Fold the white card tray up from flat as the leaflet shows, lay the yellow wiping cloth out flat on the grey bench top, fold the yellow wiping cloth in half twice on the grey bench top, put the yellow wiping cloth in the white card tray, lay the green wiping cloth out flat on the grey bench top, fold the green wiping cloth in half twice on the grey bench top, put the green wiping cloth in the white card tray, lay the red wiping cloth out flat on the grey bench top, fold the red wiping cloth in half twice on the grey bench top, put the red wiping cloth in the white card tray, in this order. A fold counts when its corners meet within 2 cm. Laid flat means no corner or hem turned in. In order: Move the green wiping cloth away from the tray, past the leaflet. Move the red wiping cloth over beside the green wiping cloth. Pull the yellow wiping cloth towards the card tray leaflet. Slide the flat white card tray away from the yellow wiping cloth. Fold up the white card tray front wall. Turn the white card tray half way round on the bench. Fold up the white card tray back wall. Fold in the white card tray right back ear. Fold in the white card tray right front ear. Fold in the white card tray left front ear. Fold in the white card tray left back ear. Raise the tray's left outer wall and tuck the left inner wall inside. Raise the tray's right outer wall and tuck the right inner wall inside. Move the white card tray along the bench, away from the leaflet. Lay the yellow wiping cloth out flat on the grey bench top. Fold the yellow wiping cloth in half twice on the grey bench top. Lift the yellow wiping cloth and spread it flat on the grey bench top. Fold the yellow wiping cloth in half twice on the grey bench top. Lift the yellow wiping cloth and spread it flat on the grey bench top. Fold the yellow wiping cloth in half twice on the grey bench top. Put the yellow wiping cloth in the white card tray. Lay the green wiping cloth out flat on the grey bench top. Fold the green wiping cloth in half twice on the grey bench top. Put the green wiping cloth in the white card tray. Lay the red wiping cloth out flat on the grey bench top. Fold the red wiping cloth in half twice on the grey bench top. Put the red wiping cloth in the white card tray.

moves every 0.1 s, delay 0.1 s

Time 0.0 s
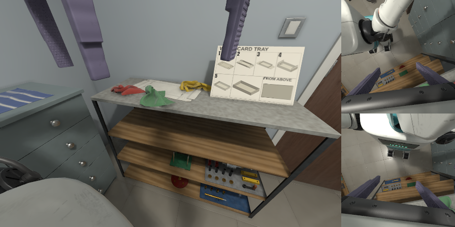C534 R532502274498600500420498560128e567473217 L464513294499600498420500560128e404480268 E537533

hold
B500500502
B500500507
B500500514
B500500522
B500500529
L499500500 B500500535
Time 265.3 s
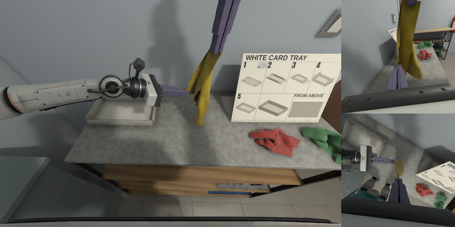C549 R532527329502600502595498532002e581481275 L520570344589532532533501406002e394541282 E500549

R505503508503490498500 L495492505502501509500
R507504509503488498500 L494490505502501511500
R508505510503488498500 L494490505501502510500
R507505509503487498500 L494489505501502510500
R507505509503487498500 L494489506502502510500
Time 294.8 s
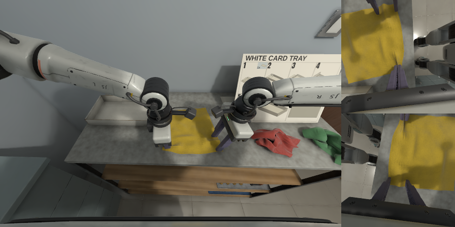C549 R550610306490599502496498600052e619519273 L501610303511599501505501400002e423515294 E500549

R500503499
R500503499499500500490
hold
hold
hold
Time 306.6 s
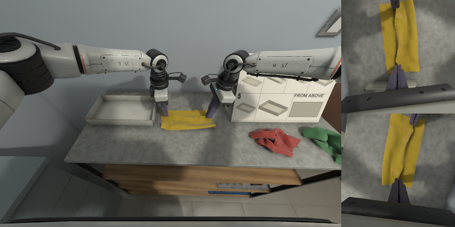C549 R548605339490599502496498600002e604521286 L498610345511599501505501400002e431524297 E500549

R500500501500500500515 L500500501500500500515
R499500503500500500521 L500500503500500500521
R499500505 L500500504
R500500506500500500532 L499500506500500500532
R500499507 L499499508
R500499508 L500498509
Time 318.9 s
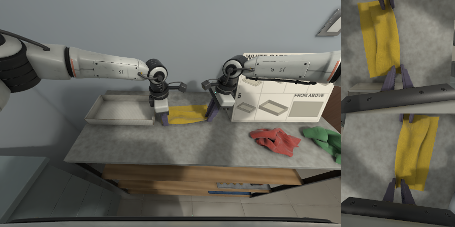C549 R548609339490599502491497600018e604522286 L498613335511599503510501401019e427522297 E500549

L500501499
hold
hold
R500502499499500500495 L500501499500500500495
hold
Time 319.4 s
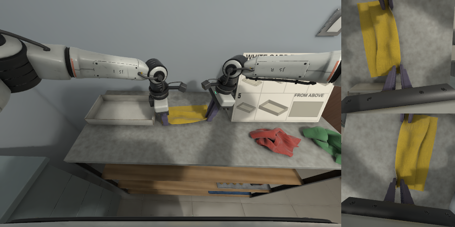C549 R548609339490599502491497600010e604522287 L498613335511599502510501400009e427522297 E500549

R500502500
hold
R500502500500500500496 L500501500500500500497
hold
R500502500500500500504 L499501501500500500504
hold
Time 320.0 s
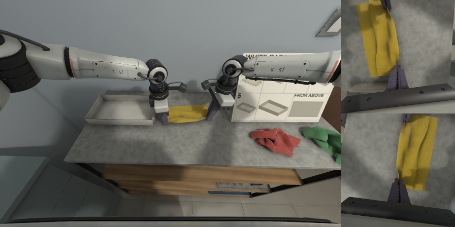C549 R548609339490599502491497600003e604522287 L498613335511599502510501400003e426522297 E500549

R501501500
L500500500
R500500500499500500495 L500500500499500500495
R500499500 L500499500
R500498500 L501498500500500500500
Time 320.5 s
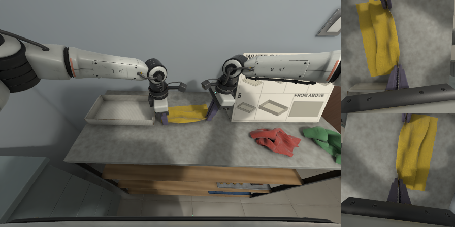C549 R548609338490599501491498600005e604522287 L498613335511599501510500400004e426522296 E500549

R500497500 L501497501
R499496500 L500496501
R500495500 L499495500
R500495500 L499495499
hold
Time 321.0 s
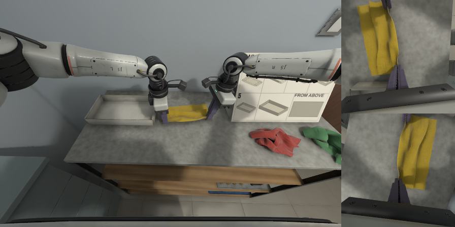C549 R548607338490599501491498600002e604521286 L498611335511599502510501400002e426521296 E500549

hold
hold
hold
R501491501501501500500 L501491504501501500500
R501482503502502500500 L502482508502502500500
R501478504502503500500 L502478509502503500500
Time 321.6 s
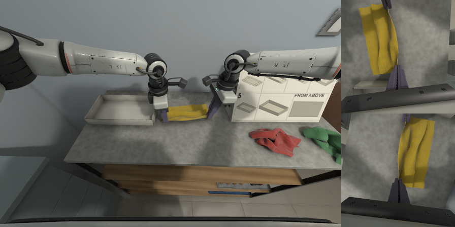C549 R548605338490599501491498600002e604520286 L498609335511599502509501400002e426520296 E500549

R501480503502503500500 L502479510502503500500
R501480503502503500500e502487496 L501480510502502501500
R501479503501502500500 L501479509502502501500
R501479504502502500500 L501479509502503500500
R501481504502503500500 L500481509502503500500
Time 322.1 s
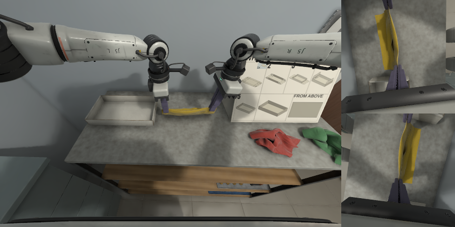C549 R549593341490599506497494600002e605515284 L499597341511599506504505400002e427516295 E500549

R502480504502503500500 L500480510502503500500
R502479503502503500500 L501479510502503500500
R501479504502503500500 L501479510502502500500
R501481503501502500500 L500481509502502500500
R501488502501501500500 L500488506
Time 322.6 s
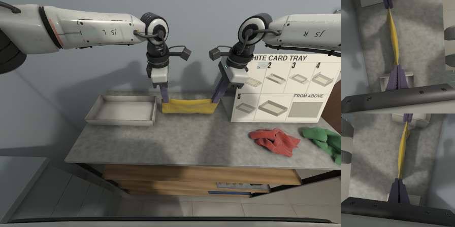C549 R550582342490599510502490599002e606511282 L499586346511599509499509400002e429512295 E500549

R501496501
L501500500
hold
L500500500
hold
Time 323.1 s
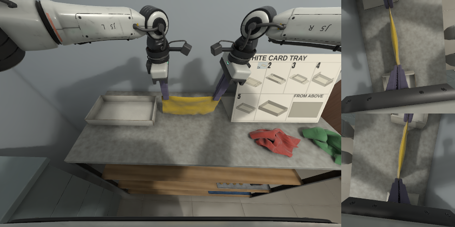C549 R550580343490599511503489599002e606509281 L500584347511599509498510400002e429511294 E500549

hold
hold
hold
hold
hold
